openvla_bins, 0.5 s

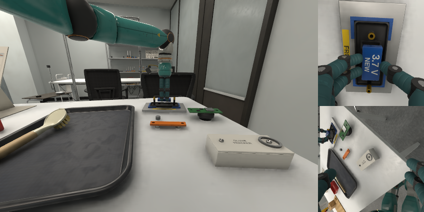R 369 -72 111, -47 60 64, 56 77 -31, 109, tips 0 -64 145, 12 63 146, -12 62 147. L 25 -42 532, 0 96 29, 6 -29 95, 26, tips 0 22 145, 12 -20 147, -12 -21 146. Base. Head 22 17. Camera 923, 0 -96 -29

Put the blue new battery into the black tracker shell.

128 128 128 128 128 128 222 128 128 128 128 128 128 128 128 128 128 131 128 128 126 128 22 128 128 128 128 128 128 128 128 128 128 128 128 128 128
